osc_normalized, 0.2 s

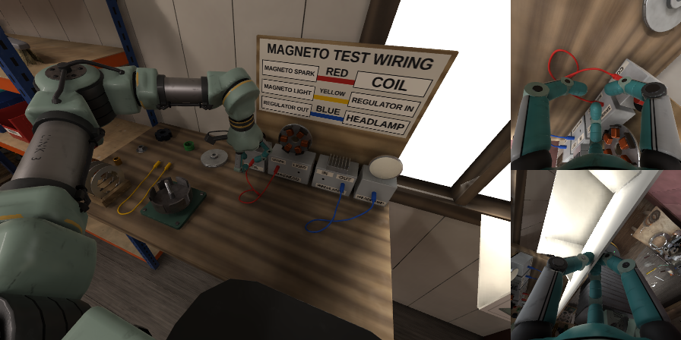R 388 -524 323, 0 0 -100, -100 2 0, 0, tips 0 -11 146, 4 2 146, -5 2 145. L 548 237 97, 20 0 -98, 50 86 10, 29, tips 0 22 133, 19 -11 133, -20 -11 132. Base. Head 23 42. Camera 102 31 506, 69 29 -67, 38 -92 0

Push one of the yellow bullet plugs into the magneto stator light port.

[0.000, 0.000, 0.000, 0.000, 0.000, 0.000, 0.52, 0.000, 0.000, 0.000, 0.000, 0.000, 0.000, 0.000, 0.000, 0.000, -0.080, 0.272, 0.015, 0.008, 0.044, 0.044, 0.65, 0.000, -0.010, -0.007, -0.005, 0.004, -0.007, 0.014, 0.010, -0.001, 0.000, 0.000, 0.000, 0.000, 0.000]
